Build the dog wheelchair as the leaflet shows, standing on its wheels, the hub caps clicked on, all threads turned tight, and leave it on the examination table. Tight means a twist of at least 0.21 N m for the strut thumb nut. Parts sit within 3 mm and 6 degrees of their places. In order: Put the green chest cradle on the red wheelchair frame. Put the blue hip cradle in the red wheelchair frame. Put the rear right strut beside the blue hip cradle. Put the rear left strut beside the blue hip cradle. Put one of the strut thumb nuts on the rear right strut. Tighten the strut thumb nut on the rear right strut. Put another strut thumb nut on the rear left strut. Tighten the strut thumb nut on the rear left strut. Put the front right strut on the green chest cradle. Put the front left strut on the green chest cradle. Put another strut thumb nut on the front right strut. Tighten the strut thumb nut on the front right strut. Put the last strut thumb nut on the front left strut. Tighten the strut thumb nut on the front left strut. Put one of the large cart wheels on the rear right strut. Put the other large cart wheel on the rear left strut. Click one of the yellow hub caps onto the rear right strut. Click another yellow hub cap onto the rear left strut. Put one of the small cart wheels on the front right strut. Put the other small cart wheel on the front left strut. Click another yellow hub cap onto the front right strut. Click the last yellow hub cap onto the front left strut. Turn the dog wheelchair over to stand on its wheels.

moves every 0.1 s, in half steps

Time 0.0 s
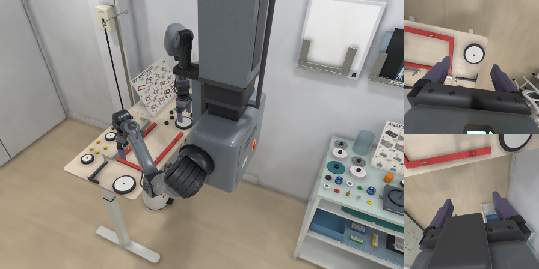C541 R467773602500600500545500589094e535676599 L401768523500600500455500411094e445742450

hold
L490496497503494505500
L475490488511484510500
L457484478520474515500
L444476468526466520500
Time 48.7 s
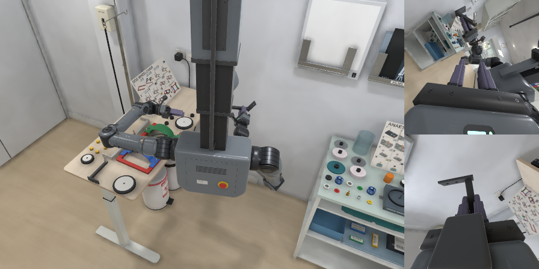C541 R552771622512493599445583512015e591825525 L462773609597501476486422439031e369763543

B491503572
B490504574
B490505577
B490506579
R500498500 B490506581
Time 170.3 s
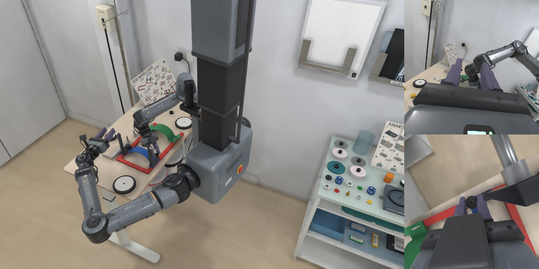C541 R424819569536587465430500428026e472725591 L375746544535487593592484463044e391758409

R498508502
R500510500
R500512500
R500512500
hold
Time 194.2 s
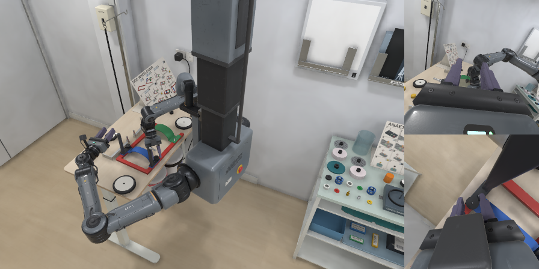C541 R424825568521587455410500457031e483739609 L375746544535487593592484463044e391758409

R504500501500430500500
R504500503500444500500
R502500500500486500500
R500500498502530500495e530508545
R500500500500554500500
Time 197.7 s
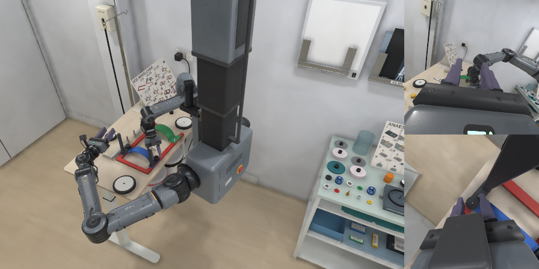C541 R424825568522586455410500456034e483739609 L375746544535487593592484463044e391758409

R504500503500430500500
R504500503500446500500
R502500500502488502500
R500500498502530500494
R500500500500554500500
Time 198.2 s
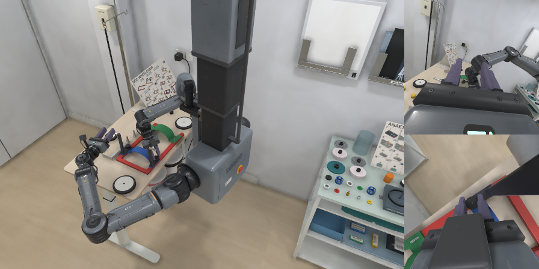C541 R424825568528587459417500445028e475735600 L375746544535487593592484463044e391758409

R498500500498562500500
R498502500498572500500e579540584
R496502499500580500500
R496502501500588500500
R496502501500592502500
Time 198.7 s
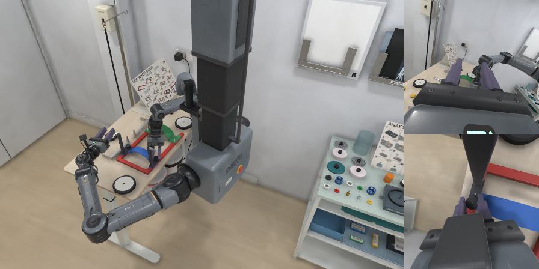C541 R423825568493587451401500515028e496747620 L375746544535487593592484463044e391758409

R494500503500596502500
R494500503498596500500e566532532
R495500503498590500500
R495500505500584500500
R495500505500576500500
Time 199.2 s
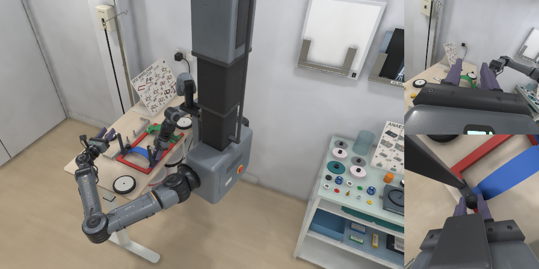C541 R422825569459587473446500584028e512756628 L375746544535487593592484463044e391758409

R495500503500566502510
R495500503500558502509
R495500503500550502500e477498491
R497498504500530502500
hold
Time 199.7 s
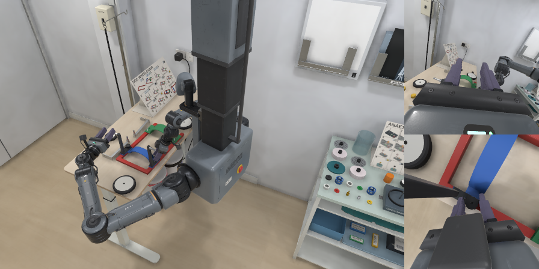C541 R421825570450586493486500599036e508757626 L375746544535487593592484463044e391757409

R500500500
hold
hold
hold
hold
R500502498500474498500
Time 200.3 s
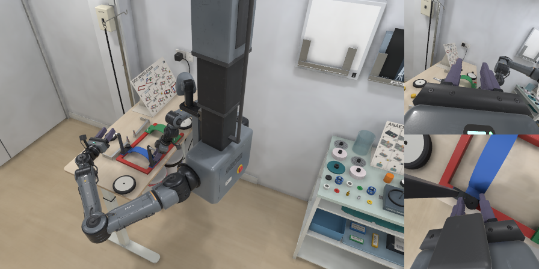C541 R422825569451586491482500598036e508757626 L375746544535487593592484463044e391758409

R501502496500448498500
R500500498500434500500
R503498496498426500500e511490506
R503498496498414500500
R503498496500404500500
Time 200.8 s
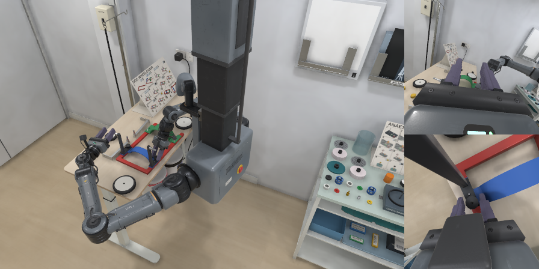C541 R422825568469587461422500563036e511755627 L375746544535487593592484463044e391758409

R505500497500396500500e437468473
R506500497500394500500
R506500497500396500500e401444440
R506500499500400500488
R504500501500410500500
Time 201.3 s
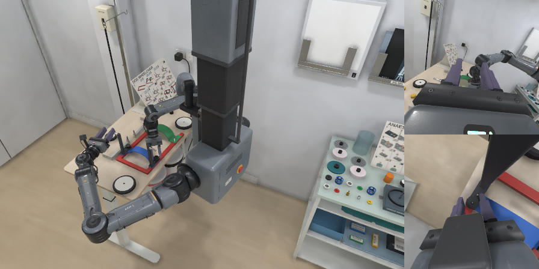C541 R424825568515587452404500471036e488743614 L375746544535487593592484463044e391758409

R506500501500420500500
R506500501500430500500
R504500503500444500500
R502500500500486500500
R500500498500530500493
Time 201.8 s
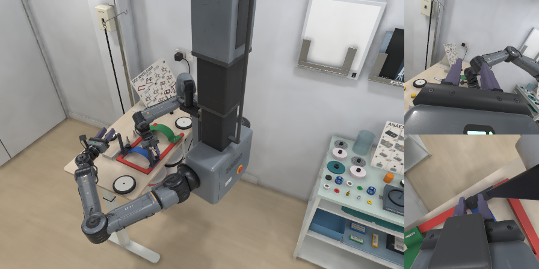C541 R424825568532587461423500436029e472735596 L375746543535487593592484463044e391758409

R500500500500554500504
R498500500500564500500e567534582
R498500500500572500500
R496500499500580500500
R496500499498586500500
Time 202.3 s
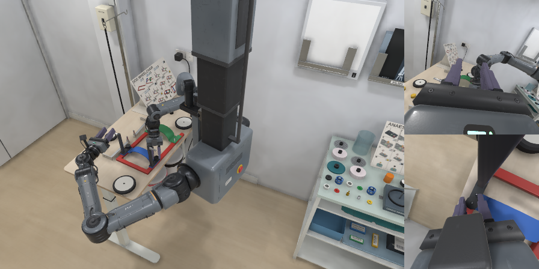C541 R423825568501587451400500498029e491745617 L375746544535487593592484463044e391758409

R494500501498592500500e591546557
R494500503500596500500
R494500503500594500500
R495500505500590502500
R495500505498584502500
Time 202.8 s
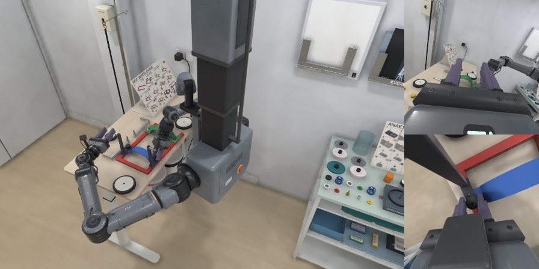C541 R422825568463587467434500575029e511756627 L375746544535487593592484463044e391757409

R495500505498574502500e512510504
R497500506500566500510
R497500504500558500508
R497500504500550500500
R500500502500528500500
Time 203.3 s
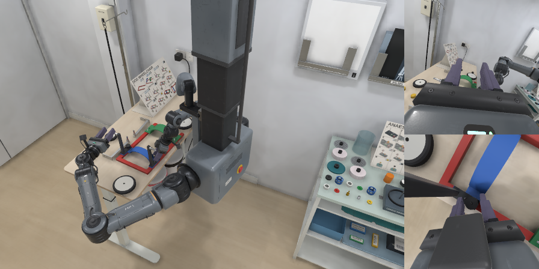C541 R421825569450586492484500599039e509758626 L375746544535487593592484463044e391758409

R500500500500508500500
R500500500
hold
hold
hold
R500500498500476500500
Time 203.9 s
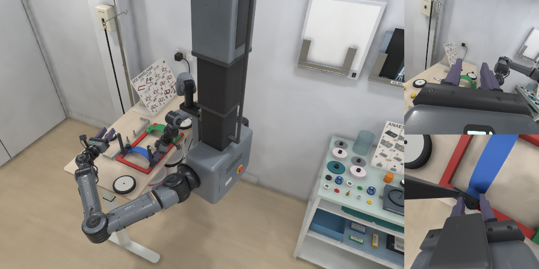C541 R421825569451587491482500598037e508758626 L375746544535487593592484463044e391758409

R503500496500450500500e525498510
R502500498500434500500
R503500496500424500500
R503500494500414500500e486484496
R503500496500404500500
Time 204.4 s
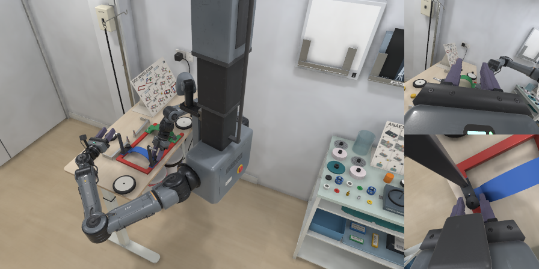C541 R422825568468587462422499563037e511756627 L375746544535487593592484463044e391757409

R505500497500396500500
R506502497500392498500e415454458
R506498497498396500500 Le500506500
R506496501500400500487
R504498501500410500500
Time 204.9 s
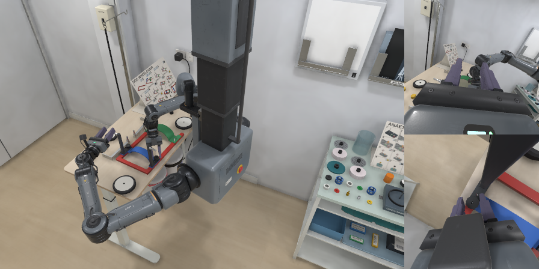C541 R424825568514587452404500470037e488743614 L375746544535487593592484463044e391758409

R504502499500420500500e413442403
R506500501500430500500
R504500503500446500500
R502500502502488500500
R498500500502530500493
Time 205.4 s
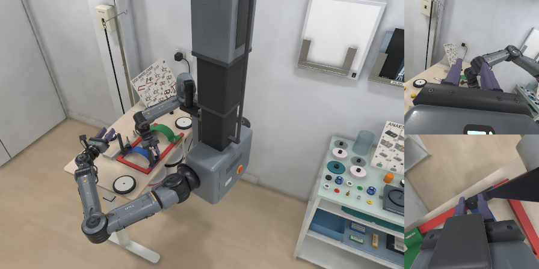C541 R424825568532587461423500436028e472733596 L375746543535487593592484463044e391758409

R498500500500554500504
R498500500500562500500
R498500500500572500500
R496500499498580500500
R496500501498586500500
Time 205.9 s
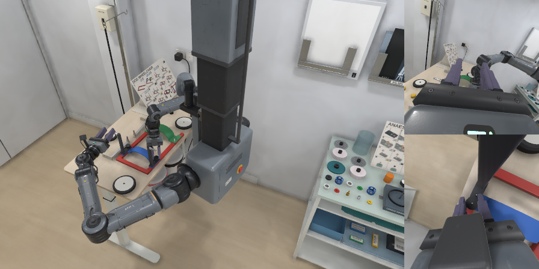C541 R423825568501587450400500498028e491745617 L375746544535487593592484463044e391758409

R496500501500592500500
R495500503500596500500
R495500503498594500500e566532532
R495500505498590500500
R497500506500584500500
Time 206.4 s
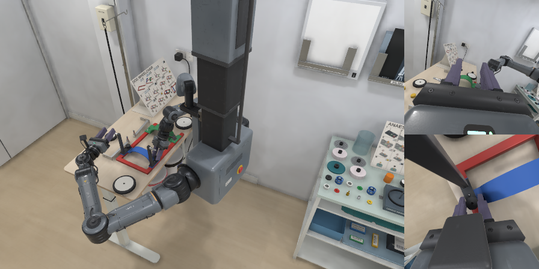C541 R422825568462587467434500575028e511756627 L375746544535487593592484463044e391758409

R497500506500574500500
R499500504500566500510
R499500504500560500508
R499500504498550500500
R500498502498528500500
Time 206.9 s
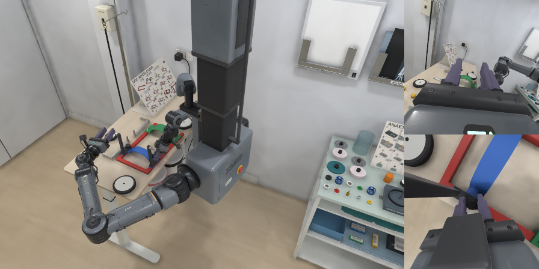C541 R421825569451587492484500599034e509758626 L375746544535487593592484463044e391758409

R500498502500508500500
hold
hold
hold
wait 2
R500502498500476500500e513492506
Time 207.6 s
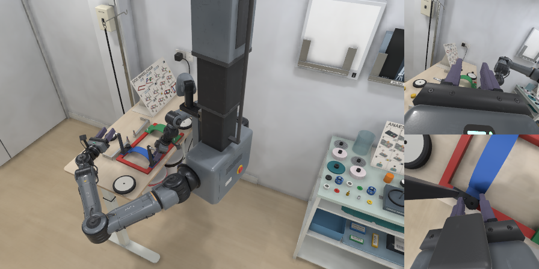C541 R421825569451587493485500599036e508758626 L375746544535487593592484463044e391758409

R503502496500450500500
R502500498500434500500
R503500496500424500500
R503498494498414500500
R503498494498404500500e465476487
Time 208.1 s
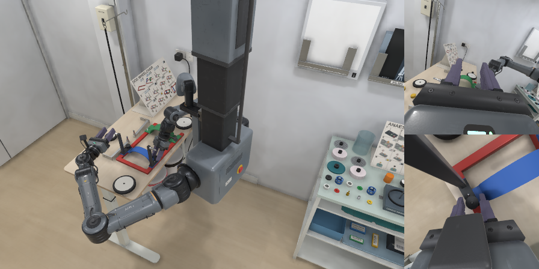C541 R422825568465587464429500570036e511756627 L375746544535487593592484463044e391758409

R505500497500396500500
R506500497500394500500
R506500497500396500500e401446442
R506500499500400500488
R504498501500410500500
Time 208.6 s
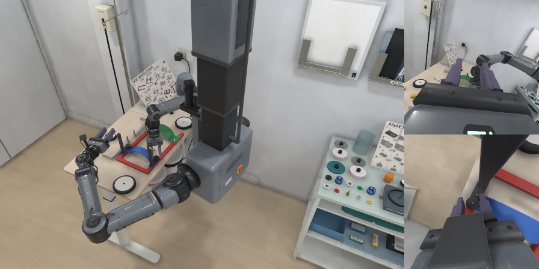C541 R424826568511587451402500479036e488744614 L375746544535487593592484463044e391758409

R504500501500420500500e414438405
R506500501500430500500
R504500503500446500495
R502500500502486500500
R498502500502530500500
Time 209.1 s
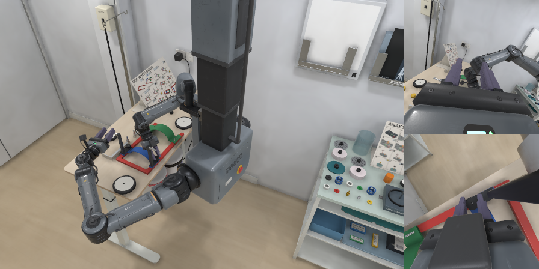C541 R424825568533587463425500433027e472733596 L375746543535487593592484463044e391758409

R498500500500554500500
R498500500500562500500e565534582
R498502500500572500500
R496502499500580500500
R496502501500586500500
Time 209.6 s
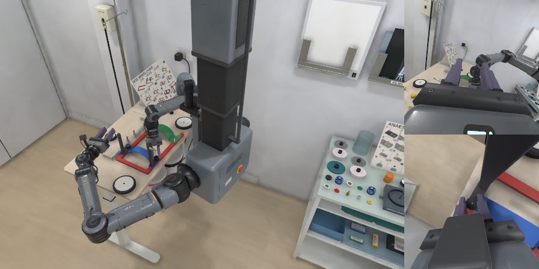C541 R423825568505587451401500489027e491744617 L375746544535487593592484463044e391758409

R496502501500594500500
R495502503498596500500
R495500503498594502500
R497500506500590500500
R497500506500584500500e527514510
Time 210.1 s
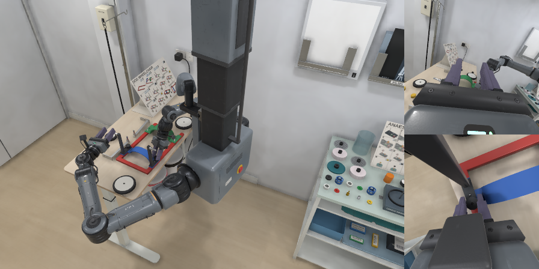C541 R422825568465587465428500569027e511756627 L375746544535487593592484463044e391758409

R499500506498576500500
R499500506498568500510
R499500504500560500500
R499500504500550500500
R500500502498528502500
